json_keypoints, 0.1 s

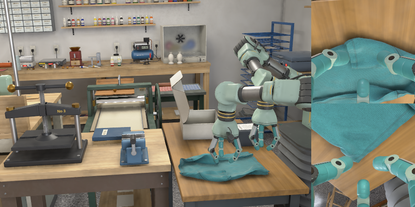R 364 72 103, 3 5 -100, -95 -31 -5, 31, tips 0 -24 146, 20 12 146, -20 12 146. L 537 143 100, 3 -6 -100, 90 43 0, 42, tips 0 29 147, 25 -15 146, -25 -14 147. Base. Camera 852 1243 622, -7 -96 -27, -100 8 -3
{"right": {"points": [359.9, 65.4, 222.8, 387.8, 79.6, 104.2, 339.4, 63.8, 101.8], "thumb": [0.0, -23.8, 146.4], "index": [20.1, 11.5, 146.2], "middle": [-20.1, 12.1, 146.2]}, "left": {"points": [533.2, 150.1, 219.4, 565.1, 156.2, 99.9, 509.5, 129.5, 99.6], "thumb": [0.0, 29.1, 146.8], "index": [24.9, -14.5, 146.4], "middle": [-24.8, -14.2, 146.7]}, "base": [0.0, 0.0, 0.000]}

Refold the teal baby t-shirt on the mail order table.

{"right": {"points": [358.9, 96.3, 198.6, 385.9, 110.2, 79.7, 339.3, 88.3, 77.7], "thumb": [0.0, -23.6, 146.7], "index": [20.4, 11.6, 146.3], "middle": [-20.4, 12.4, 146.3]}, "left": {"points": [532.9, 149.9, 198.0, 564.1, 157.8, 78.3, 508.6, 130.0, 78.1], "thumb": [0.0, 29.5, 146.7], "index": [25.0, -14.7, 146.4], "middle": [-24.5, -14.2, 146.6]}, "base": [0.0, -0.1, 0.000]}
